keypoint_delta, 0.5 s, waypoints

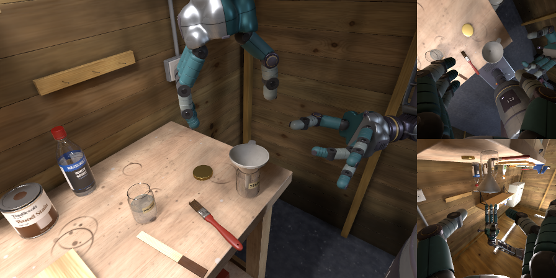R 267 438 619, -98 -6 -16, 16 0 -99, 109, tips 0 -70 232, 37 163 208, 0 67 235, -37 164 207. L 32 264 543, 12 99 6, 98 -13 16, 165, tips 0 97 232, 37 -95 235, 0 -95 235, -37 -95 235. Camera 604, -4 56 82, 100 7 0

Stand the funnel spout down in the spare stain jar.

R500500500499500505501500496t500499500i500502499m500500500r500500500 L498497499504499499495500498t500500500i500500500m500500500r500500500
